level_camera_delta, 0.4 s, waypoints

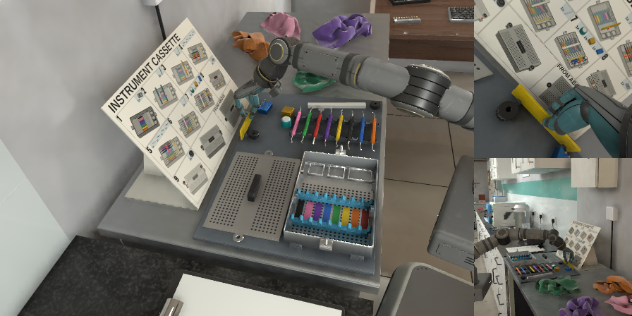R -34 606 844, 0 100 0, -96 0 29, 0, tips 13 31 104, 18 44 105, 3 44 105. Base. Camera 642, -7 67 74, 99 11 0

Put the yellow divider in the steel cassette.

R501473500500500500501t502517493i499489495m501493497 B500500500
